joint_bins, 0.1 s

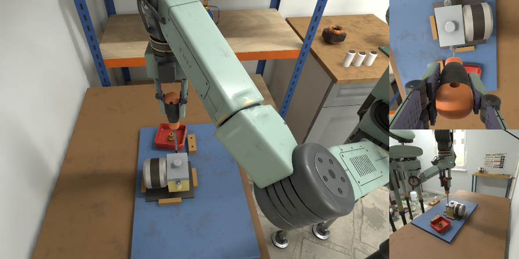R joints -25 113 66 88 66 113 32, 659 -196 249, 1 0 -100, 96 -27 0, 31. Torso joints 618. Camera 710 239 632, -16 -67 -73, -97 23 0

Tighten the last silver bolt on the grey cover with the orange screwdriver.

127 130 129 129 126 127 173 42 127
